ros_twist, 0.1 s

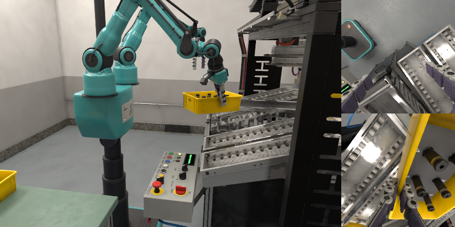R 614 -151 1146, 22 30 -93, -55 82 14, 6. L 457 577 1221, 0 0 -100, 42 91 0, 116. Camera 573 -1308 1404, -16 95 -27, 99 17 1

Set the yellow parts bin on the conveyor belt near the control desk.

right_twist: {linear: {x: 0.109, y: 0.215, z: 0.007}, angular: {x: -0.01, y: 0.01, z: -0.40}}
right_gripper: {position: 0.000}
left_twist: {linear: {x: 0.000, y: 0.000, z: 0.000}, angular: {x: 0.00, y: 0.00, z: 0.00}}
left_gripper: {position: 0.116}
